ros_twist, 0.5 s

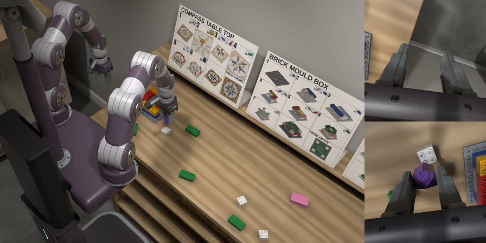R 453 -32 98, 2 -1 -100, 6 100 -1, 35. L 394 322 131, 0 0 -100, -19 98 0, 48. Base. Camera -408 -893 1448, 49 44 -75, 68 -73 2

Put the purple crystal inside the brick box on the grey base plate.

right_twist: {linear: {x: 0.084, y: 0.202, z: -0.005}, angular: {x: 0.00, y: -0.03, z: 0.18}}
right_gripper: {position: 0.032}
left_twist: {linear: {x: -0.001, y: 0.000, z: 0.000}, angular: {x: 0.00, y: 0.00, z: 0.00}}
left_gripper: {position: 0.049}
cmd_vel: {linear: {x: 0.000, y: 0.000}, angular: {z: 0.000}}
